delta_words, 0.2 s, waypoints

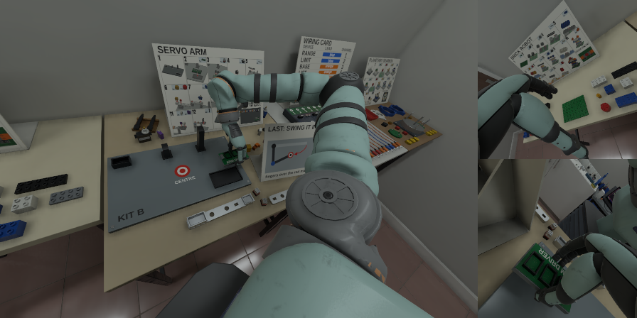R 60 390 344, 2 100 1, 47 0 -88, 45, tips 13 7 104, 18 65 105, 4 66 105. L -448 160 -24, 0 100 0, 75 0 -67, 81, tips 13 10 103, 18 -89 104, 3 -90 105. Base. Head -49 41. Camera 1261, 14 75 64, 98 -19 0

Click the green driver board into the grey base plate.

R left 13 down 10 near 40 tipnear 1 cw 2 close 15t500514499i500492499m500496499 L right 0 tipaway 0 B500500500
